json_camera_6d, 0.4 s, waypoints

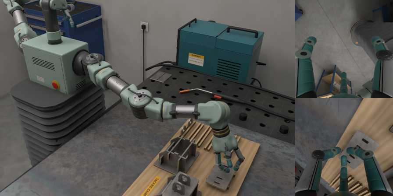R 315 260 1115, 31 89 33, -79 5 61, 18, tips 0 -17 146, 14 9 146, -15 9 146. L -515 -455 1798, 0 84 53, 85 28 -44, 142, tips 0 82 147, 71 -41 147, -71 -41 147. Base. Camera 911, 0 -84 -54
{"right": {"position": [0.315, 0.260, 1.115], "rotation": [-0.528, 0.456, -0.716, -0.789, 0.048, 0.612], "gripper": 0.018, "thumb": [0.000, -0.017, 0.146], "index": [0.014, 0.009, 0.146], "middle": [-0.015, 0.009, 0.146]}, "left": {"position": [-0.515, -0.455, 1.798], "rotation": [0.525, -0.455, 0.719, 0.851, 0.281, -0.443], "gripper": 0.142, "thumb": [0.000, 0.082, 0.147], "index": [0.071, -0.041, 0.147], "middle": [-0.071, -0.041, 0.147]}, "base": [0.000, 0.000, 0.000]}

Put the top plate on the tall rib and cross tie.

{"right": {"position": [0.334, 0.291, 1.120], "rotation": [-0.527, 0.452, -0.719, -0.772, 0.097, 0.628], "gripper": 0.018, "thumb": [0.000, -0.016, 0.146], "index": [0.014, 0.008, 0.146], "middle": [-0.014, 0.008, 0.146]}, "left": {"position": [-0.515, -0.455, 1.798], "rotation": [0.525, -0.455, 0.719, 0.851, 0.281, -0.444], "gripper": 0.142, "thumb": [0.000, 0.082, 0.147], "index": [0.071, -0.041, 0.147], "middle": [-0.071, -0.041, 0.147]}, "base": [0.000, 0.000, 0.000]}
